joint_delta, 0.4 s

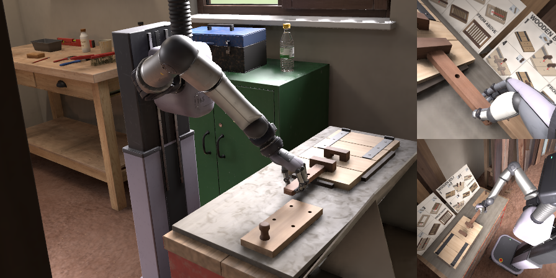R joints 121 27 31 120 37 34 -58, 472 -44 54, -4 17 -99, 99 10 -2, 25, tips 12 20 107, 18 59 107, 3 57 107, -11 55 101. Torso joints 730. Base. Camera 1074 -1046 648, -63 69 -36, 76 65 -7

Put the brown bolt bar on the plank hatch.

R486453529486523519519485t498523494i500493499m501495499r501492498
